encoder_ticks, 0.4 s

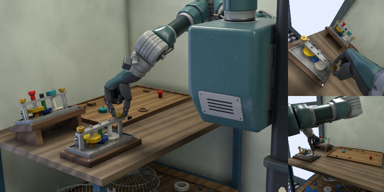R joints 105 37 -111 132 -127 72 -87, 445 -14 95, 0 0 -100, 98 19 0, 5, tips 8 32 124, 20 60 126, 7 44 72, -10 41 64, -22 40 58. Torso joints 633. Camera -471 956 518, 62 -74 -27, -77 -64 -3
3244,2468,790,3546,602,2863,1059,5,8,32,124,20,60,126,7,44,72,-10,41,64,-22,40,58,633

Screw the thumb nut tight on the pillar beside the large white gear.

3245,2468,791,3546,603,2865,1060,10,16,27,124,15,65,125,7,44,71,-10,41,64,-22,40,58,633
